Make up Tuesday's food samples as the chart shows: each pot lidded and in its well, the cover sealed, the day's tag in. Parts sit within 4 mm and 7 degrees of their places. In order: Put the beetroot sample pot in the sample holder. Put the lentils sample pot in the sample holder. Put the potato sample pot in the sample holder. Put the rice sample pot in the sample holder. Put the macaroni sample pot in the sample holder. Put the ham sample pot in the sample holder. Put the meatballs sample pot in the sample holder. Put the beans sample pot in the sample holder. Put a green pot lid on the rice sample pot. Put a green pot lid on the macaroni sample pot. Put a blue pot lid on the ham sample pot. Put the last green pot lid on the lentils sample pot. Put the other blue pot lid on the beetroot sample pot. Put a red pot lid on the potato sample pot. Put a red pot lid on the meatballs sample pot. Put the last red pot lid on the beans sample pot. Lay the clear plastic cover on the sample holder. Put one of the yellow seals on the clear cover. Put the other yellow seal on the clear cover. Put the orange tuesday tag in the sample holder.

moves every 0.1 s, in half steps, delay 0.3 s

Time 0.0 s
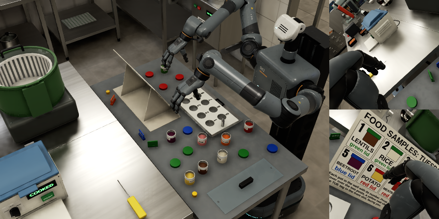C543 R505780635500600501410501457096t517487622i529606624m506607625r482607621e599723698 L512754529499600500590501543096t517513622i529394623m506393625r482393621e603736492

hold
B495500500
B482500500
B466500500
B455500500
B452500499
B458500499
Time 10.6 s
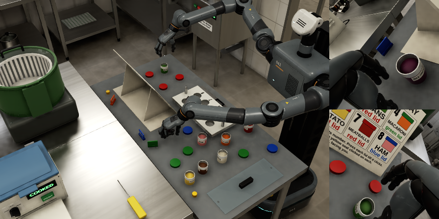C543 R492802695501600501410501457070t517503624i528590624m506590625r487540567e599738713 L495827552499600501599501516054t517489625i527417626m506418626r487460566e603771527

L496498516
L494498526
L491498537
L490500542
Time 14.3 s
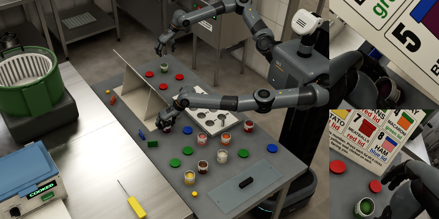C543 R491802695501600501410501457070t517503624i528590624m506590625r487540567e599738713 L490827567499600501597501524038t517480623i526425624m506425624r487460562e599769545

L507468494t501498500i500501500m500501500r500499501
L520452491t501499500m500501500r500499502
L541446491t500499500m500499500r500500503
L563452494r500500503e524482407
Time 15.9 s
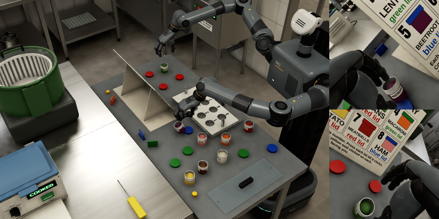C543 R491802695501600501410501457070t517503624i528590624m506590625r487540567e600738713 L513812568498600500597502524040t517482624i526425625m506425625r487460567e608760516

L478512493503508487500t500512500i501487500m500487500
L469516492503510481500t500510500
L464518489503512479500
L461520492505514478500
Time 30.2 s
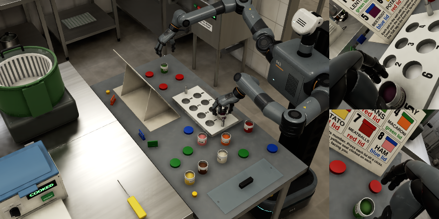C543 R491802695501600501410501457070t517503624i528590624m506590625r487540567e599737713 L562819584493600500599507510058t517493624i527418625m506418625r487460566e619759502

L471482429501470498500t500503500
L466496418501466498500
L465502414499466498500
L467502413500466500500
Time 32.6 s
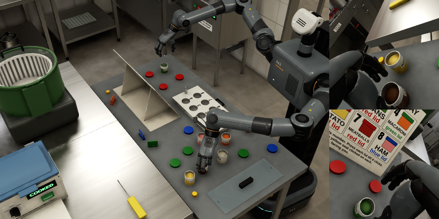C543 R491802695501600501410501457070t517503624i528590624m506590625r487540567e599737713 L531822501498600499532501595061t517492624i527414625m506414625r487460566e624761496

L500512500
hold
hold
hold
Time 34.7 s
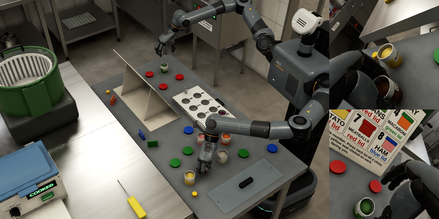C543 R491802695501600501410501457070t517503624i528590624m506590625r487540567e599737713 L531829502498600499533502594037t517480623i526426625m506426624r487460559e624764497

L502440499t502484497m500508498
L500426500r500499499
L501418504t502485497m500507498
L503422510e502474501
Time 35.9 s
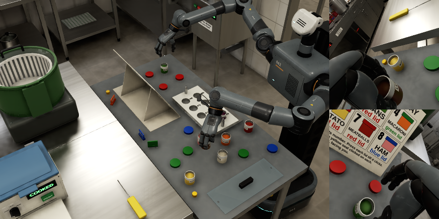C543 R491802695501600501410501457070t517503624i528590624m506590625r487540567e599738713 L535803519498600499536502593038t517481623i526426625m506426624r486458556e623753498

L516500587500504500500
L518500586499504498500
L518498584499504498500e473474538
L518496584500504500500e476456543
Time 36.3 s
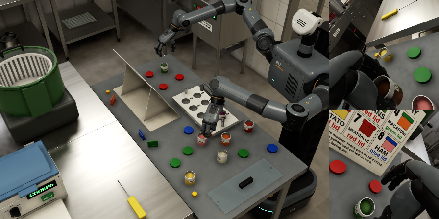C543 R492802695501600501410501457070t517503624i528590624m506590625r487540567e599738713 L538803538498600499539502592038t517480623i526426625m506426624r486458556e619753503

L518498584500504500500e478454549
L517504582500504500500e476472550
L516514577500504500500e477484547
L516528568502504499500e479488547
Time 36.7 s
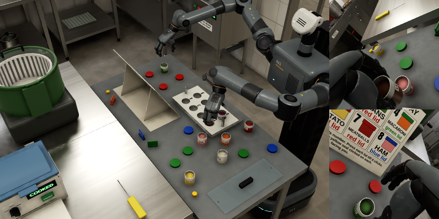C543 R492802695501600501410501457070t517503624i528590624m506590625r487540567e599737713 L542803556498600499541502591038t517480623i526426625m506426624r486458556e613748511

L509546543e483502531
L505552517
L501548502
L499538498
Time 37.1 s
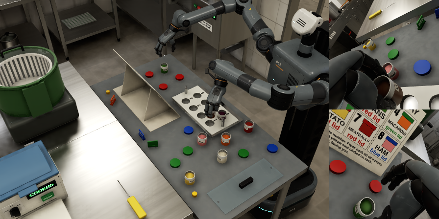C543 R491802695501600501410501457070t517503624i528590624m506590625r487540567e599738713 L545808572498600499544502590038t517480623i526426625m506426624r486458556e608743522

L500526500
L500518500
L500510500
L499506498
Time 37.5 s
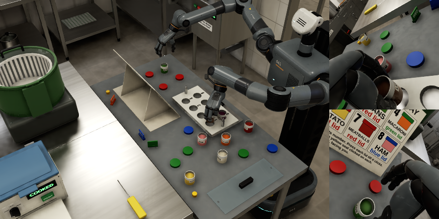C543 R491802695501600501410501457070t517503624i528590624m506590625r487540567e599737713 L546817572498600499544502590038t517480623i526426625m506426624r486458556e606747524

hold
hold
hold
L500500500
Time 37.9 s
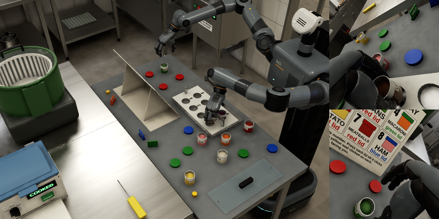C543 R491802695501600501410501457070t517503624i528590624m506590625r487540567e599737713 L545820572498600499544501590038t517480623i526426625m506426624r486458556e605748524

L500504500
L502508499
L502510499
L500510500
L500512500
L500512500
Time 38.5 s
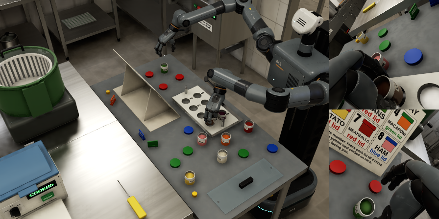C543 R491802695501600501410501457070t517503624i528590624m506590625r487540567e599737713 L545821572498600499544501590038t517480623i526426625m506426624r486458556e605749524

L500512500
L500510500
L502510499
L502508499
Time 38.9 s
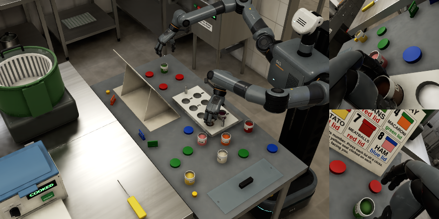C543 R491802695501600501410501457070t517503624i528590624m506590625r487540567e599737713 L545823572498600499544501590038t517480623i526426625m506426624r486458556e605750524

L500506500
L500506500
L500504500
L500504500
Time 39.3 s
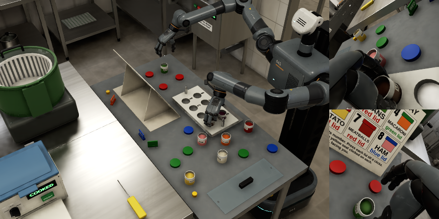C543 R491802695501600501410501457070t517503624i528590624m506590625r487540567e599737713 L545826572498600499544501590038t517480623i526426625m506426624r486458556e605751524

hold
L502500499
hold
hold
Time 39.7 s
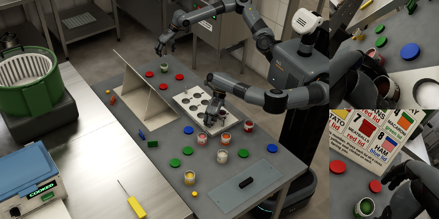C543 R491802695501600501410501457070t517503624i528590624m506590625r487540567e599737713 L545827572498600499544501590038t517480623i526426625m506426624r486458556e604752525

Lt501488498i500506499m500505499
Lt500496500i500502500m500502500
Lt500501500i500499500m500499500
Lt500501500i500499500m500499500
Lt500502500i500498500m500498500
Lt500502500i500498500m500497500
Lt500505500i501494500m500494500r500501502
Lt500506500m500494500r500501505
Lt500504500r500501505
Lr500501505
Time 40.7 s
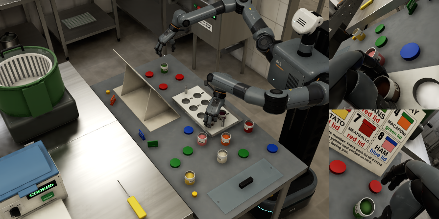C543 R492802695501600501410501457070t517503624i528590624m506590625r487540567e599737713 L545827572498600499544502590043t516483624i526424625m506424625r486458556e605752525

L500496500r500501505
L500478500r500501505
L500456500
L501436502
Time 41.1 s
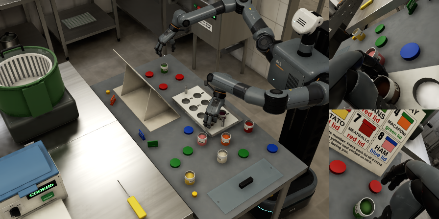C543 R492802695501600501410501457070t517503624i528590624m506590625r487540567e599737713 L545827572498600499544501590053t516488624i527418625m506418625r487459561e605752525

L501426496500502500500r500500501
L494424477500504500500
L484436455500508500500t500503500i500497500m500497500
L477462434500510500500t500504500i500496500m500496500
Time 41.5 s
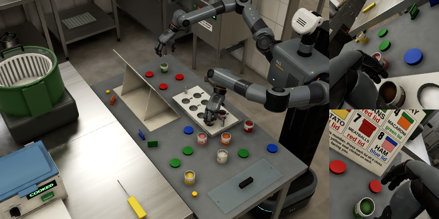C543 R491802695501600501410501457070t517503624i528590624m506590625r487540567e599737713 L545819573498600499544501590054t516488624i527418625m506418625r487460566e606748524

L473488418500512500500
L471502410499514498500
L469504411500514500500
L469504413498514501500
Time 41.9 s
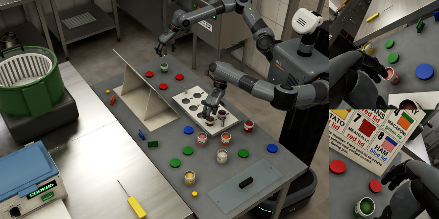C543 R492802695501600500410501457070t517503624i528590624m506590625r487540567e599737713 L542805564498600499548502587058t516490624i527416625m506416625r487460567e611741517

L470502415500514500500
L470500415500514500500
L467498413501514502500
L469500413501514502500
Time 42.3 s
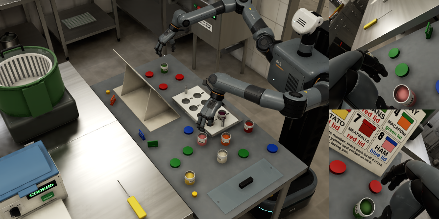C543 R491802695501600501410501457070t517503624i528590624m506590625r487540567e599737713 L536806545498600499557502582061t516492624i527415625m506414625r487460567e617742507

L472500414500514500500
L472502414500514500500
L469502413499514502500
L471502412501514502500
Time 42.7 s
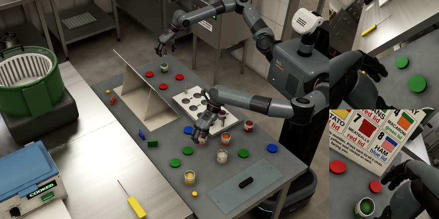C543 R491802695501600501410501457070t517503624i528590624m506590625r487540567e599737713 L529806527498600500566501575061t516492624i527415625m506414625r487460567e623744501

L471500412500514500500
L471502412500514500500
L470508417501514502500
L476534432501512502500
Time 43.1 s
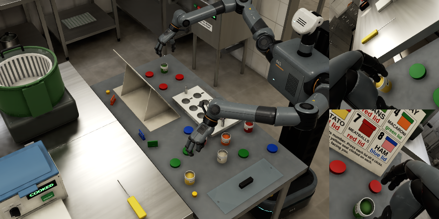C543 R491802695501600501410501457070t517503624i528590624m506590625r487540567e599737713 L523806508499600500574501568061t516492624i527415625m506414625r487460567e626748497

L481556451499508502500
L491568473
L498566492
L500556500500500500500
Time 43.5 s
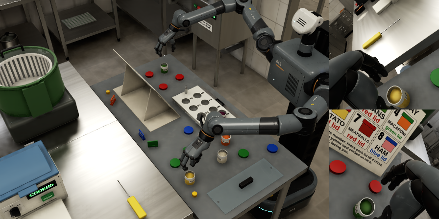C543 R492802695500600501410501457070t517503624i528590624m506590625r487540567e599737713 L517809491499600500580501560061t516492624i527415625m506414625r487460567e626753496

L499540502
L500530500
L500522500
L502516499
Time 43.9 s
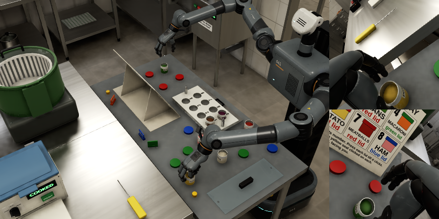C543 R491802695501600501410501457070t517503624i528590624m506590625r487540567e599737713 L515823487499600500581501559061t516492624i527415625m506414625r487460567e624760497

L502510499
hold
hold
L501500502
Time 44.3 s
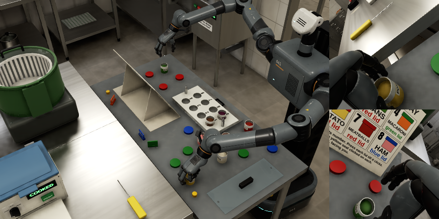C543 R491802695501600501410501457070t517503624i528590624m506590625r487540567e599737713 L515828488499600500581501559061t516492624i527415625m506414625r487460567e623762497

hold
Lt501497500i500502500m500503500
Lt501491500i499507500m500508500
L498500501t500488500i499511500m500512500
Lt500489500i499511500m500511500
Lt500497500i500501500m500502500
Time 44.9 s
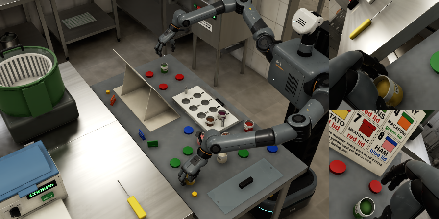C543 R492802695501600501410501457070t517503624i528590624m506590625r487540567e599737713 L515829488499600500581501559061t516492624i527415625m506415625r487460567e623762497

Lt501487498i500505499m500505498r500500498
Lt502476494i499510498m500511497r500500497
Lt503471491i499514496m500515495
Lt502474493i499513497m500514496r500500497
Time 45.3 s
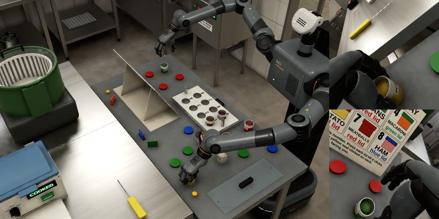C543 R491802695501600501410501457070t517503624i528590624m506590625r487540567e599737713 L515829488499600500581501559040t517482624i526425625m506425625r487460567e623763497

Li499515497m500516496r500500497
Lt502477494i499514498m500515496
Lt502479495i499512498m500513497r500500497
Lt501481495i499510498m500511497
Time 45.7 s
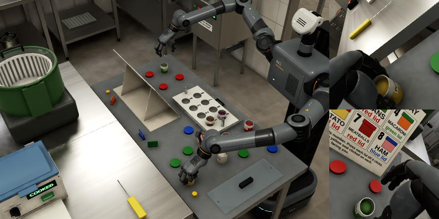C543 R491802695501600501410501457070t517503624i528590624m506590625r487540567e599737713 L515829488499600500581501559037t517478623i526425624m506425624r487460564e623763497

Lt501484497i499509499m500509498r500500497
Lt501486497i499508499m500508498r500499497
L502496499t501487498i500507499
L502478499
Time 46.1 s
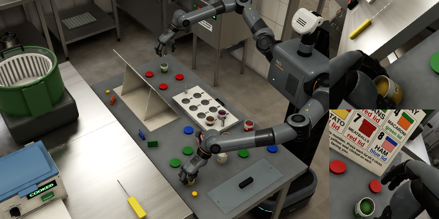C543 R492802695501600501410501457070t517503624i528590624m506590625r487540567e599737713 L515829488499600500581501559037t517479623i526426625m506426625r487460560e623763497

L501458502t501488498i500506499r500499499
L501436502m500507498r500498499
L502422501
L504414507
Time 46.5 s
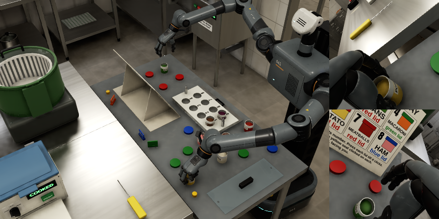C543 R491802695501600501410501457070t517503624i528590624m506590625r487540567e599737713 L515827488499600500581501559038t516480624i526426625m506426625r487459557e624762497

L506418517500502500500
L512440540500508500500
L522464562500512500500
L527484580500514500500
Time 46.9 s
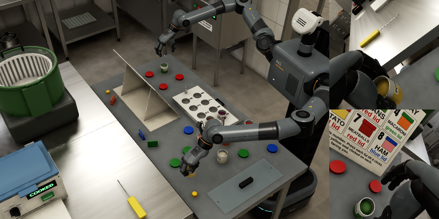C543 R491802695501600501410501457070t517503624i528590624m506590625r487540567e599737713 L516812488498600500581502559038t516480624i526426625m506426625r486457556e625755496

L528494584500514500500
L528500586499516498500
L528502586501516498500
L528502584502514499500
